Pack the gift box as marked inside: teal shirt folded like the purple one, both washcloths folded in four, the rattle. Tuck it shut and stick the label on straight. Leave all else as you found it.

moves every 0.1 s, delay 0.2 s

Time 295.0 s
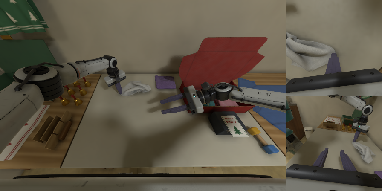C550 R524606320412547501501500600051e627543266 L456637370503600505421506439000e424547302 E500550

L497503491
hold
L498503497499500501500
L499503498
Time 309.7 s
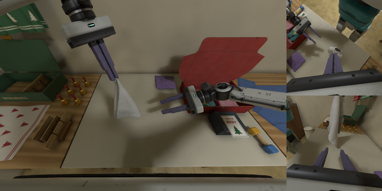C550 R524606320412547501501500600051e627543266 L473558319528593475435500424004e399513289 E500550

hold
hold
hold
hold
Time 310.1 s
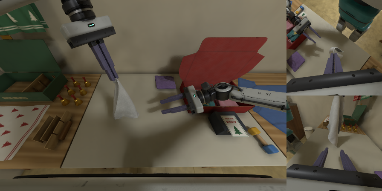C550 R524606320412547501501500600051e627543266 L473558319528593475435500424004e399513289 E500550

hold
hold
hold
hold
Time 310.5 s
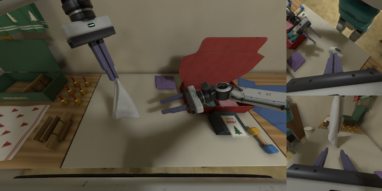C550 R524606320412547501501500600051e627543266 L473558319528593475435500424004e399513289 E500550

hold
hold
hold
hold
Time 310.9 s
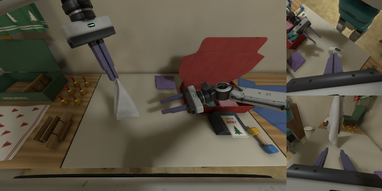C550 R524606320412547501501500600051e627543266 L473558319528593475435500424004e399513289 E500550

hold
hold
hold
hold
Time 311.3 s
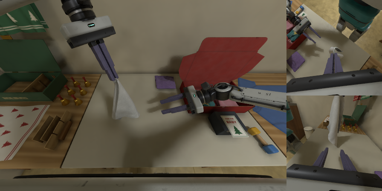C550 R524606320412547501501500600051e627543266 L473558319528593475435500424004e399513289 E500550

hold
hold
hold
hold
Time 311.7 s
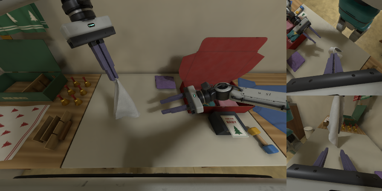C550 R524606320412547501501500600051e627543266 L473558319528593475435500424004e399513289 E500550

hold
hold
hold
hold
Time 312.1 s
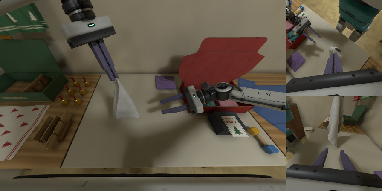C550 R524606320412547501501500600051e627543266 L473558319528593475435500424004e399513289 E500550

hold
hold
L500499500500497500500
L500499500500493501500
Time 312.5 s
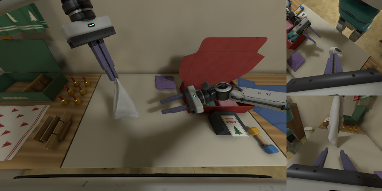C550 R524606320412547501501500600051e627543266 L473558319528593475435500424004e399513289 E500550

L501499499500490501500
L501500499500488501500
L500500499500487501500
L500499500500487501500
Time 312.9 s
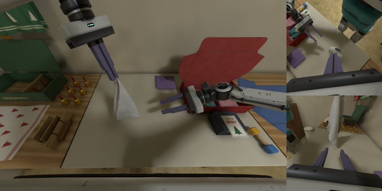C550 R524606320412547501501500600051e627543266 L473558319530593479444499417004e397513287 E500550

L500499500500487501500
L500499500500487501500e494494493
L500499500500486501500
L500499499500487502500
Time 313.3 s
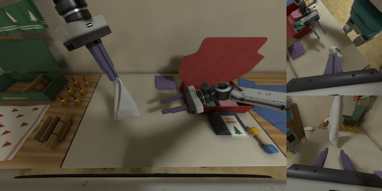C550 R524606320412547501501500600051e627543266 L473558319532594485461498408004e394511284 E500550

L500499500500487502500
L500499500500487501500
L500499500501487501500
L500498501501487501500
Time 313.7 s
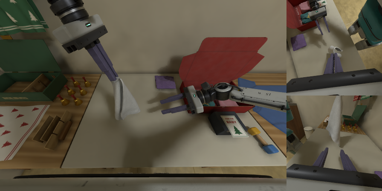C550 R524606320412547501501500600051e627543266 L474557319532594492481498402004e392510282 E500550

L501498501500487501500
L500499500500487502500e499492495
L500499500500487502500
L500499500500487501500
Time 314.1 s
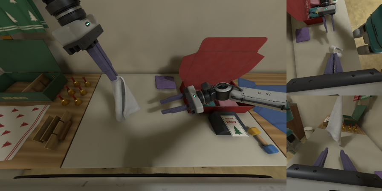C550 R524606320412547501501500600051e627543266 L474557319531595499500498400004e391507280 E500550

L500499501500487501500
L499500501501486501500
L500500500501487501500
L499499501500487501500
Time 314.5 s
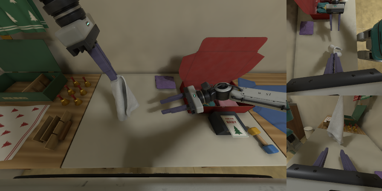C550 R524606320412547501501500600051e627543266 L474556319529596505520499402004e391505278 E500550

L500499501499487502500e503491497
L500499501499487502500
L500499500499487501500
L500500500499487501500
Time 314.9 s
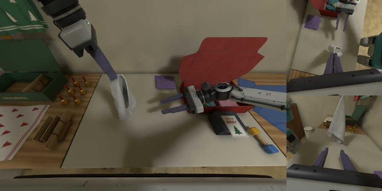C550 R524606320412547501501500600051e627543266 L474556320525596510539500408004e392502277 E500550

L500500500499487501500
L500499501499487501500
L500499501498487501500
L499500500498487501500
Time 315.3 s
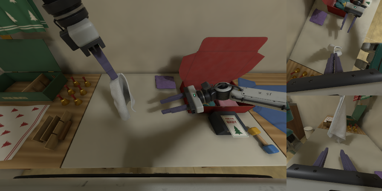C550 R524606320412547501501500600051e627543266 L474556320521597513557499418004e393499277 E500550

L499500500499487501500e505491498
L500499500499487501500
L500499499499487501500
L500500500498487501500
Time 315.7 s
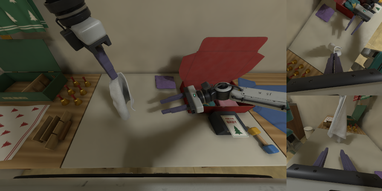C550 R524606320412547501501500600051e627543266 L473556320516597515572499430004e395496277 E500550

L500500500498487501500
L500500500499487501500
L500499500499487501500
L500499500499487501500
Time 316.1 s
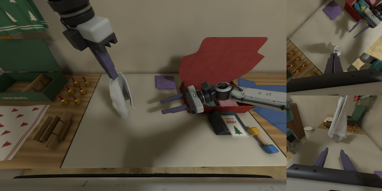C550 R524606320412547501501500600051e627543266 L474556320512598515584498446004e398494277 E500550

L500500500499486501500
L500500500499486501500e508491499
L500500500498487501500
L501500499498488501500
